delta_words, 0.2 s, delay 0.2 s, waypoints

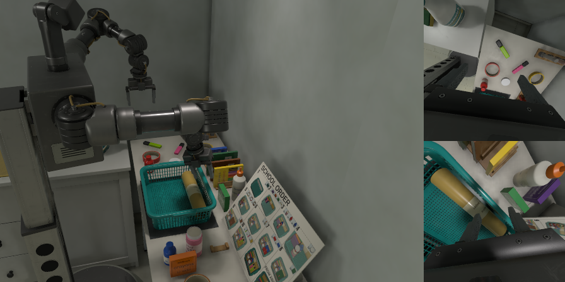R 0 830 1131, 26 96 7, 95 -24 -22, 59. L -320 698 1546, 0 100 0, 94 0 33, 110. Base. Camera 1820, 2 51 86, 100 -4 0

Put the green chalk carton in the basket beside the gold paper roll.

R right 45 down 10 near 12 tipaway 4 cw 30 tipleft 9 L down 1 B500500500
